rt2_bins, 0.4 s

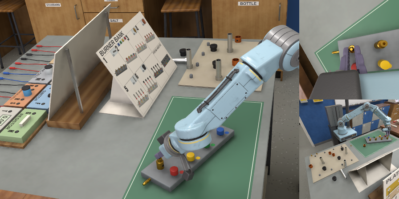R 600 420 83, 63 -31 -71, -43 -90 1, 12. Base. Camera 261 1320 860, 31 -80 -52, -95 -30 -11

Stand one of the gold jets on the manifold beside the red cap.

0 128 129 127 128 128 128 233 128 128 128
